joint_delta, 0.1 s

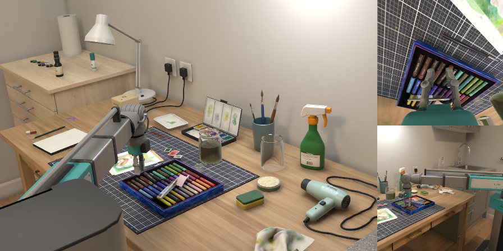R joints 50 140 131 0 -90 100, 527 -579 56, 0 0 -100, 50 -87 0, 22. Torso joints 511. Camera -814 168 826, 75 -54 -38, -61 -79 -7

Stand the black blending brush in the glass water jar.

R494502502500500415500
